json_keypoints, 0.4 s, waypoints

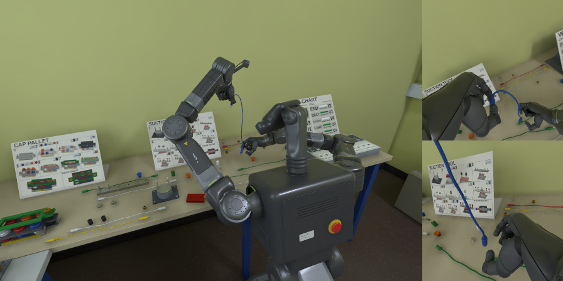R 531 -19 902, 0 74 -68, 100 0 0, 19, tips 17 23 106, 17 70 108, 6 44 74, -10 41 66, -21 40 59. L 530 42 1191, -1 -31 -95, -100 1 0, 2, tips 17 -34 106, 19 -56 108, 6 -45 63, -10 -43 56, -22 -42 50. Base. Camera -374 396 1496, 86 -22 -46, -28 -96 -6
{"right": {"points": [531.3, -107.6, 983.2, 511.9, -19.1, 902.2, 550.7, -19.2, 902.1], "thumb": [16.6, 23.1, 106.0], "index": [16.8, 69.9, 108.2], "middle": [6.3, 43.9, 74.0], "ring": [-9.8, 40.7, 66.0], "little": [-20.9, 39.5, 59.4]}, "left": {"points": [530.4, 79.0, 1305.4, 518.7, 42.2, 1191.3, 540.5, 42.0, 1191.2], "thumb": [17.5, -33.8, 106.4], "index": [18.5, -56.3, 108.3], "middle": [6.5, -44.9, 62.5], "ring": [-10.2, -42.9, 55.6], "little": [-22.2, -42.1, 50.5]}, "base": [0.0, 0.0, 0.000]}

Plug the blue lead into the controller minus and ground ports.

{"right": {"points": [526.6, -98.7, 988.9, 510.6, -8.0, 909.5, 549.4, -8.5, 910.6], "thumb": [16.6, 23.1, 106.6], "index": [16.5, 69.9, 108.1], "middle": [6.3, 43.5, 73.6], "little": [-20.7, 39.6, 59.6]}, "left": {"points": [530.5, 78.9, 1305.5, 519.6, 42.1, 1191.4, 539.6, 41.9, 1191.3], "thumb": [17.5, -37.2, 104.5], "index": [19.8, -50.1, 104.5], "middle": [6.5, -44.9, 62.4], "ring": [-10.4, -43.1, 55.4], "little": [-21.8, -42.1, 50.4]}, "base": [0.0, 0.2, 0.000]}
